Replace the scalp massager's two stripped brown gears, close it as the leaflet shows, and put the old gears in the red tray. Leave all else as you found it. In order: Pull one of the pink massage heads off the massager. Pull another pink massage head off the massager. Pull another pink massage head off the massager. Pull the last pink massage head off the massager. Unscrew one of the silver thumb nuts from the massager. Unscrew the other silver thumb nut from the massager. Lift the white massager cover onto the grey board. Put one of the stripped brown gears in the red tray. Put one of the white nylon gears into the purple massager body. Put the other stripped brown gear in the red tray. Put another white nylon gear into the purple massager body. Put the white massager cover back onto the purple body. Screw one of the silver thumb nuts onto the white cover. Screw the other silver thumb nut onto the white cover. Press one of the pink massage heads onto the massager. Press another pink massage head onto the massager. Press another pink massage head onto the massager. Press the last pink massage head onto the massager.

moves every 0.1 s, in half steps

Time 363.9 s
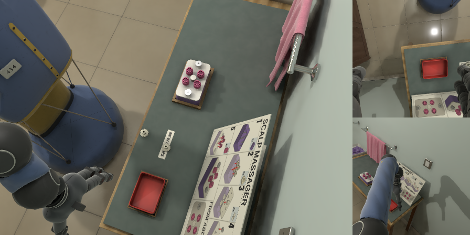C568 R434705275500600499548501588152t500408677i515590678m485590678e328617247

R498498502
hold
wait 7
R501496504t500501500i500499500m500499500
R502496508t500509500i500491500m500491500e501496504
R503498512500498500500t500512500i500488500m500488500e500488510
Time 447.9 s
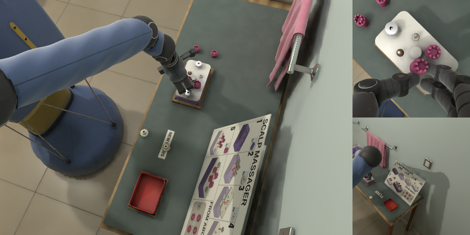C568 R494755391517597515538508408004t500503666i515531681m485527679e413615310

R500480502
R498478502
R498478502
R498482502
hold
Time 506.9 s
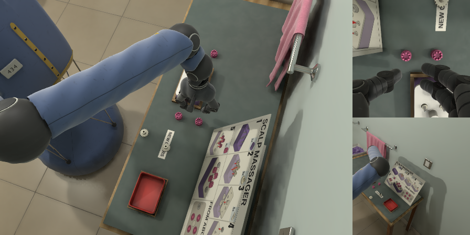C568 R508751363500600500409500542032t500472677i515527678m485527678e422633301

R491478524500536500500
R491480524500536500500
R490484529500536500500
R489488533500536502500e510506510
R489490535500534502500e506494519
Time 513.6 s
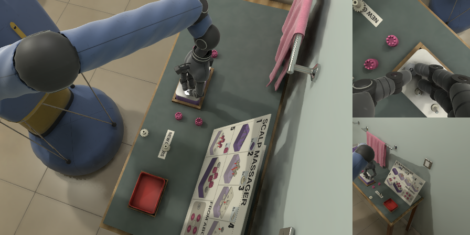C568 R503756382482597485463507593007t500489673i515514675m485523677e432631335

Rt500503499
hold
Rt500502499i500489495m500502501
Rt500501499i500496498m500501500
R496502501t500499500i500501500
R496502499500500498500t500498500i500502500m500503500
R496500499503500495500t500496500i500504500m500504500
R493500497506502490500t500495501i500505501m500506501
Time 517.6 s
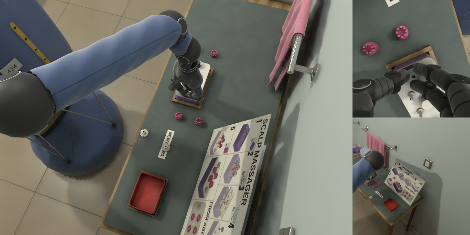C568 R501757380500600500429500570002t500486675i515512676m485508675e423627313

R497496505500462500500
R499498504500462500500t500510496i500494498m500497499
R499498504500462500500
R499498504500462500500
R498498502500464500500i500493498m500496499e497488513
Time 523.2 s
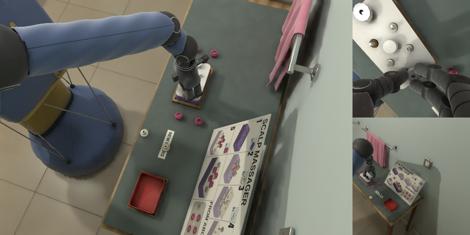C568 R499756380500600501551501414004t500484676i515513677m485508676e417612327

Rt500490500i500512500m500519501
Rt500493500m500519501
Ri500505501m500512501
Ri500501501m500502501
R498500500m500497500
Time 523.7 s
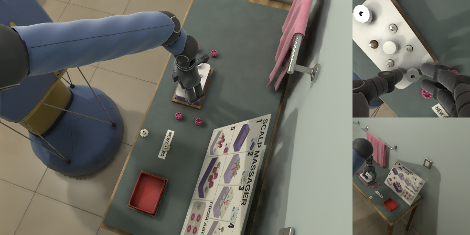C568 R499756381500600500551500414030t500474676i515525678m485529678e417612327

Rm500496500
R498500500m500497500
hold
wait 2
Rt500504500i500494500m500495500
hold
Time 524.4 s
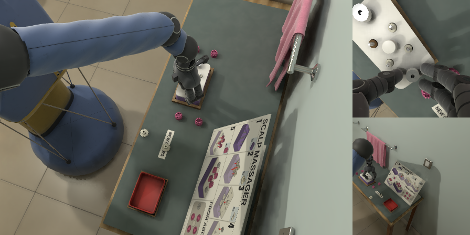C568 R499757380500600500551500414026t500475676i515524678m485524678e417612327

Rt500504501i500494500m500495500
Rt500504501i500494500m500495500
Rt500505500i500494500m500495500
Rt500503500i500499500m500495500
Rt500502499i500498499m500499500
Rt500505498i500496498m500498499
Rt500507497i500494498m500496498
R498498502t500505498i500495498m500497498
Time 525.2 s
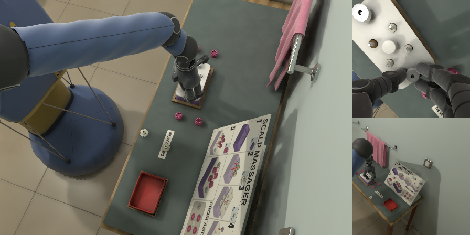C568 R499757380500600500551500414014t500481677i515517678m485517678e417612327

hold
hold
Rm500497499
hold
hold
hold
Rt500505498
hold
hold
Rt500506498
Ri500495498
hold
Rm500496499
hold
hold
hold
hold
hold
hold
Rt500503499i500497499m500498499
Rt500499500i500500501m500499500
Rt500498500i500502500m500502500
Rt500497500i500503500m500503500
Rm500503500
Ri500502500
Ri500502500m500502500
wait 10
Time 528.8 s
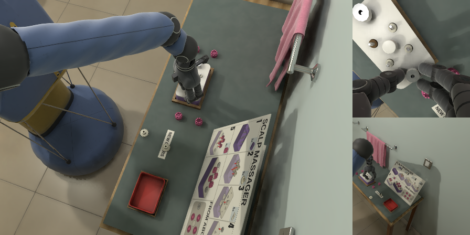C568 R499757380500600500551500414022t500477677i515521679m485521678e417612327

R498498502500514500500
R498498502500538500500
R500498502500556500500
R500500502500562500500
R498500502500564500500
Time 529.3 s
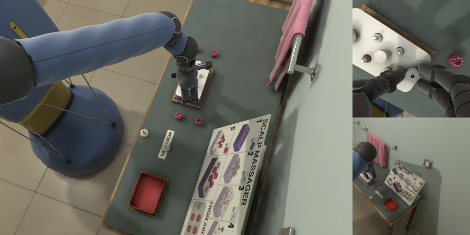C568 R499757380500600501513501401022t500477677i515521678m485521678e419616322

R498498500500564500500
R498498500500564500500
R498498502500562500500
R499498504500562500500
R498498502500562500500
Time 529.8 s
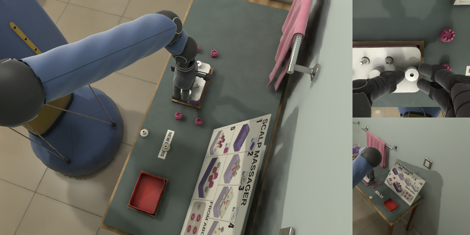C568 R499757381501600501455501410022t500477677i515521678m485521678e421622315

R500498502500562500500
R501500504500562500500
R499498504500562500500
R498498502498562500500
R498498500498564500500
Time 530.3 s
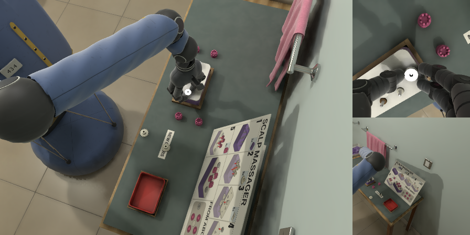C568 R499757381501600500414501449022t500477677i515521678m485521678e423629310

R498498502500564500500
R498500502500562500500
R498498502500562500500
R498498502500562500500
R498498502500562500500
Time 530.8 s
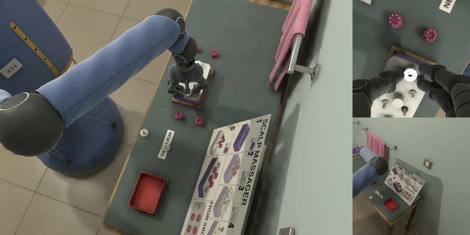C568 R499757381502600501400502499023t500476677i515521678m485521678e426636305

R500498502500562500500t500501499
R500500502500564500500
R498498500500564500500t500502499
R498498500500562500500
R498498502500562500500
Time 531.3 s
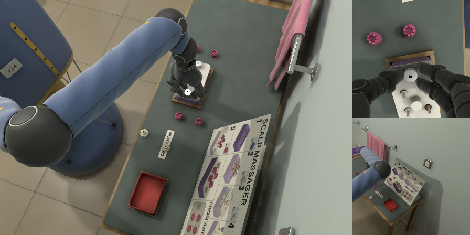C568 R500757380502600500419502559022t500477676i515521678m485521678e428643302

R499498504500562500500t500502500
R497500505500562500500t500502500
R499500504500548500500
R499498504500524500500
hold
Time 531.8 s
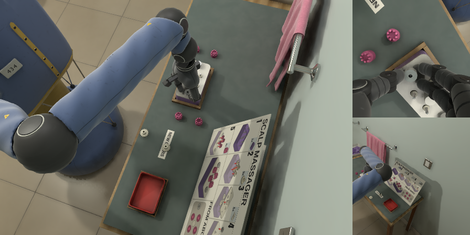C568 R500757380502600500449501586022t500477677i515521678m485521678e429648300

hold
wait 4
Rt500501500i500494500m500495500
hold
Ri500494500m500495500
Rt500501500i500494500m500495500
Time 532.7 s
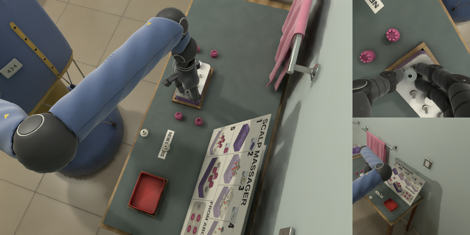C568 R500757381502600500448501586017t500477677i515516678m485517678e429648300

Ri500494500m500495500
Ri500494499m500495500
Ri500499499m500495500
Ri500500499m500495500
Rt500504499i500496499m500498499
Rt500507498i500493498m500497498
Rt500506498i500494498
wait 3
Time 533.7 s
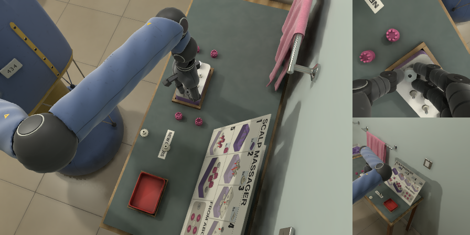C568 R500757381502600500448501586012t500477677i515512679m485512678e429648300

hold
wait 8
R498498502498494500500
R498498502498482500500
R500498502500472500500
R500498502500468500500
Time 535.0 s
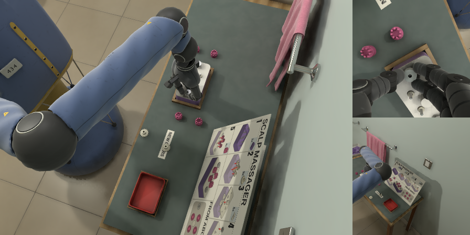C568 R500757381502600499436501577012t500478677i515512678m485511678e429647300

R498498502500468500500
R498498502500468500500
R500498502500468500500
R500498502500470500500
R498498502500470500500
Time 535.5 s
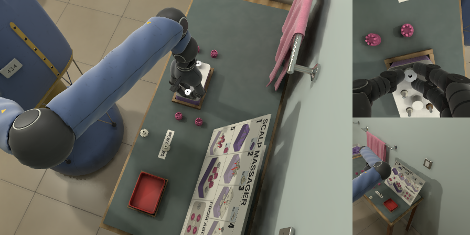C568 R500757381501600500417501556011t500478677i515512678m485511678e428645301

R498498502500468500500
R498498502498468500500
R499496504498468500500
R499496504500468500500
R500498502500468498500
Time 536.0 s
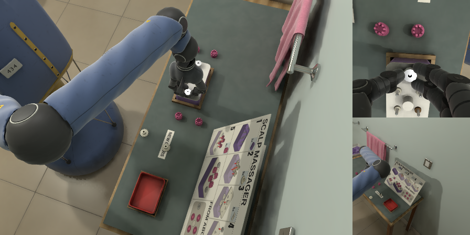C568 R499757381501600500404501529011t500478677i515512678m485511678e428642303

R500498502500470498500t500506498
R500496502500470500500
R500498502500468500500i500494498
R498498502500468500500
R498496502500476500500
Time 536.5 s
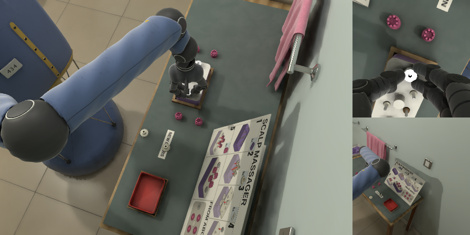C568 R499757381502600500400502501011t500478677i515512678m485511678e427640303

R498498502500488500500
hold
Rm500497499
Rt500506498
R498496502500484500500
R498496502500456500500
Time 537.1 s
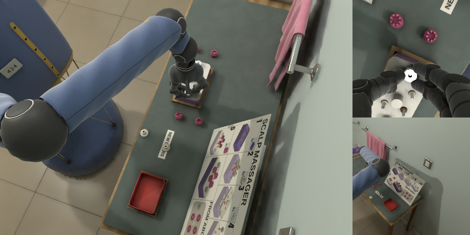C568 R499757381501600500400501494011t500478677i515512678m485511678e427639304

R498498502498434500500
R500496502498426500500
R501496504500426500500
R501498504500426500500
R500496502500426498500
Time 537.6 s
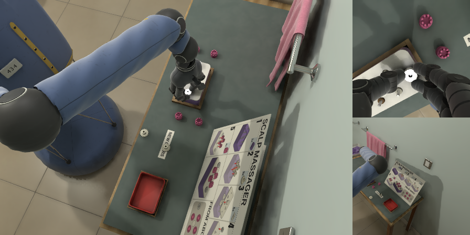C568 R499757380501600500424501435011t500479677i515512679m485511678e425633307

R500496502500426498500
R500496502500428500500
R500496502500428500500
R498496502500426500500
R498496502500426500500
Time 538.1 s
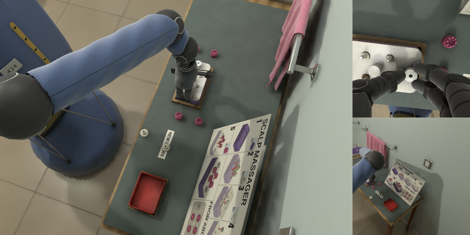C568 R499756380501600501474501403011t500479676i515512679m485511678e423627311

R498496502500426500500
R500498502500426500500
R500496502500426500500
R500496502500426500500i500492497m500496498
R500496502500426500500
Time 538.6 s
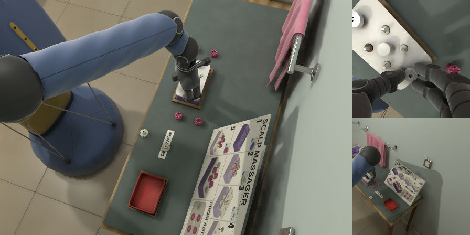C568 R499756380500600501547501412011t500479676i515512679m485511678e420620317

R500496502500428500500
R501496504500444500500
R499496504500472498500
hold
R498498502500500500500
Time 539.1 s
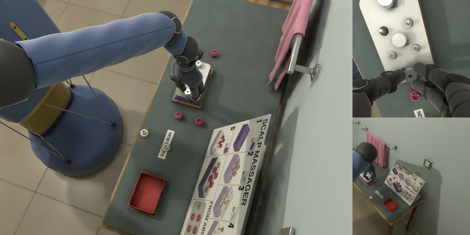C568 R499756380500600500578500437010t500479677i515512679m485511678e419616321

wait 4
R498496502
hold
R498494502
hold
R498494502
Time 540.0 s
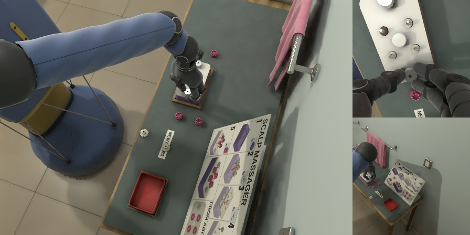C568 R499756380500600500577500437010t500479677i515512678m485511678e419616321

R498494502
hold
R498498502
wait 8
Ri500494498
R498498502
hold
hold
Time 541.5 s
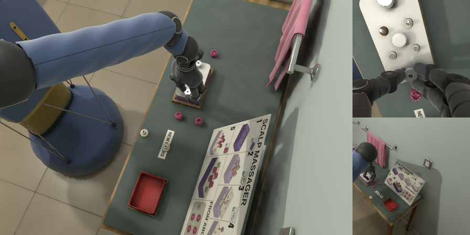C568 R499756380500600500577500437010t500479677i515512679m485511678e419616321

hold
R500498502
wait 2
Rt500505498i500495498m500497499
Rt500502499i500498499m500499499
Rt500499500i500501500m500501500
R498498502t500498500i500502500m500502500
Rt500497500i500503500m500503500
Rt500496500i500504500m500504500
Rt500497500i500504500m500504500
Rt500501500i500506500m500506500
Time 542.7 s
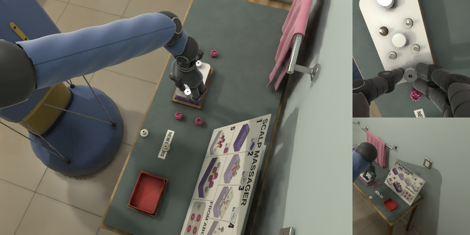C568 R499756380500600500577500437020t500474677i515516679m485516678e419617321

Rt500504500i500506500m500505500
hold
Rt500502500
hold
hold
Rm500501500
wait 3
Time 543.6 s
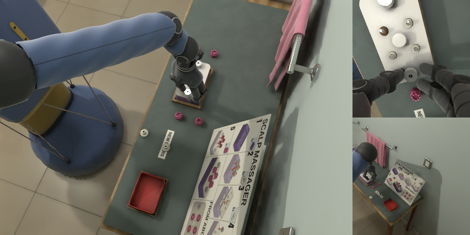C568 R499756380500600500577500437023t500477677i515522679m485521678e419617321

R500498502500510500500
R500498502500534500500
R498498502500554500500t500501499
R499498504500562500500
R500498502500562500500t500502499
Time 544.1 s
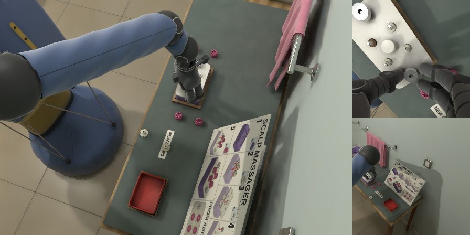C568 R499756380500600501552501415023t500476676i515522679m485521678e420620317

R500498502500562500500
R498498502500562500500t500502500
R499498504500564500500
R499500504500564500500
R498500502500562500500
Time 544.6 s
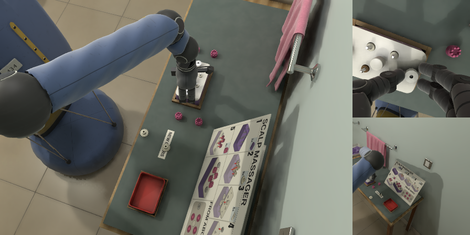C568 R499757380500600501491501400022t500478676i515522679m485521678e423627311

R498498502500562500500
R498498502498562500500
R498498502498562500500
R498498502500562500500
R500498502500562500500
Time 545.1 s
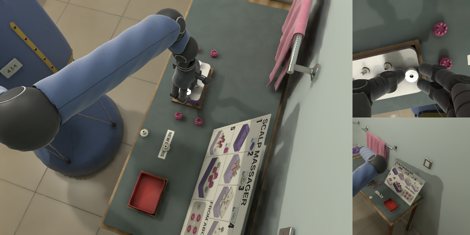C568 R499756381501600501443501418021t500478676i515522679m485521678e425633307

R498500500500564500500t500499500
R498498502500564500500
R498498502500562500500
R500498502500562500500
R500498502500562500500t500501500
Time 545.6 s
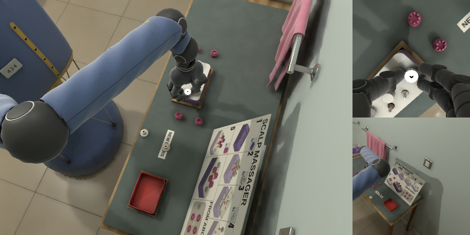C568 R500756380501600501405502469023t500477677i515522679m485521678e427640303

R498498502500562500500
R498498502500562500500i500499499
R498498502498564500500
R499500504498564500500
R499500504500562500500
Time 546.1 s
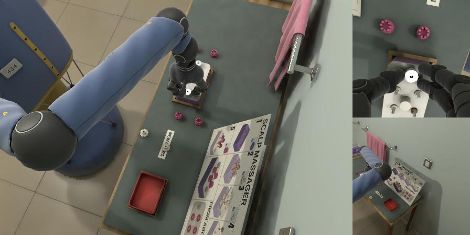C568 R500757380502600500402502521022t500477677i515521678m485521678e429646301

R498498502500562500500
R498498502500562500500
R499498504500552500500
R499498504500530500500
hold
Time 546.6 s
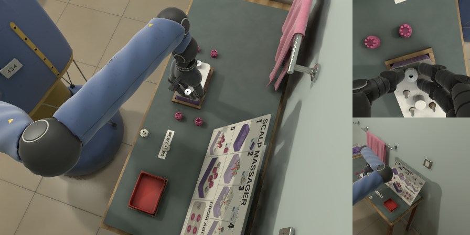C568 R500756380502600500423501564022t500477677i515521678m485521678e430651299

hold
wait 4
Ri500496500m500496500
hold
Ri500496500m500496500
Ri500496500m500496500
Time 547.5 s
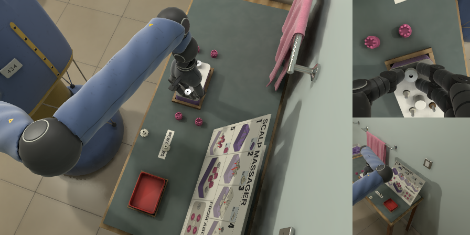C568 R500756380502600500423501563018t500477677i515517678m485518678e430651299

Ri500496500m500496500
Ri500496500m500496500
Ri500496500m500496500
Ri500500501m500496500
R500498500i500501500m500499500
Rt500504499i500498499m500499499
Rt500505498i500496498m500498498
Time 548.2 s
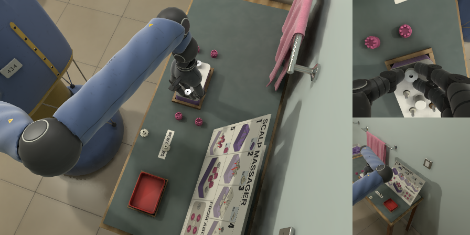C568 R500756380502600500423501563013t500478677i515514678m485514678e430651299

Rm500497499
hold
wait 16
R498498502500490500500
R498498502500462500500
R498498502498438500500
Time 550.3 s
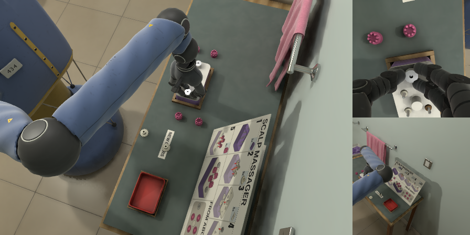C568 R500757380501600500413501548012t500479676i515513678m485513678e430651299

R499498504498428500500
R501496504500428500500t500504499i500496499m500497499
R500496502500428500500t500505499
R498498502500428498500m500496499
R498498502500428498500
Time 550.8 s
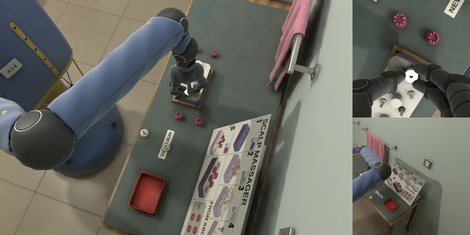C568 R500756380502600500401502484012t500479676i515513678m485513678e429646301

R498496502500428500500t500505498
R498498502498428500500
R498498502498428500500
R498496502500428500500
R498498502500428500500
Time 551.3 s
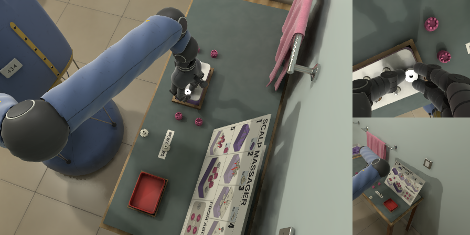C568 R499756380501600501432501427012t500479676i515513678m485513678e427640303

R498498502500426500500
R498496502500428500500
R498496502500428500500
R498498502500428500500
R500496502500428500500
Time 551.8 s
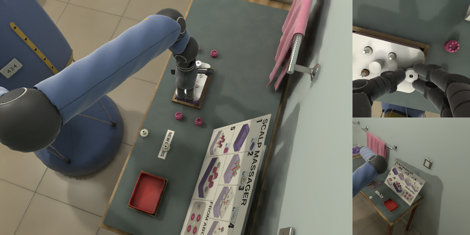C568 R499756380500600501492501400012t500479676i515513678m485513678e425634307

R500496502500428500500
R498498502500428498500
R498496502500428498500
R498496502500440500500
R500498502500466500500
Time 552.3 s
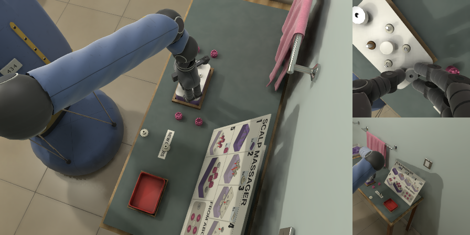C568 R499756380500600501550500413012t500479676i515513678m485513678e423628311

R500498502
Rt500503499i500497499m500498499
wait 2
Rt500504499
R498496502
hold
R498494502
hold
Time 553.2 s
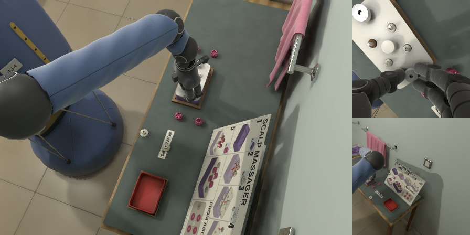C568 R499756380500600501551500414012t500479676i515513678m485513678e423627311

hold
R498498502t500505498i500496498
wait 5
Rm500497499
hold
hold
Rm500496498
hold
R500498502
hold
hold
Rt500503499i500497499m500498499
Rm500497499
hold
hold
Rt500502500i500498500m500499500
Rt500501500i500499500m500499500
Rt500499500i500501500m500501500
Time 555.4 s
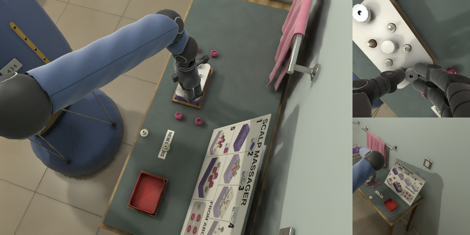C568 R499756380500600501551500414013t500478677i515514678m485514678e423627311

Rt500497500i500503500m500503500
Rt500497500i500504500m500504500
hold
Rt500500499i500504500m500504500
Rt500502500i500504500m500504500
hold
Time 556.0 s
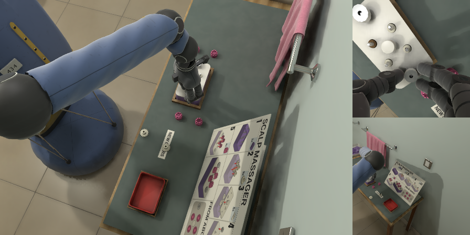C568 R499756380500600501551500414021t500477676i515520678m485520678e423627311

Ri500502500m500502500
hold
Rm500501500
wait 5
R498500502t500497500i500504500m500503500
R497500503500502500500
R496500501500522500500
R498498500500546500500
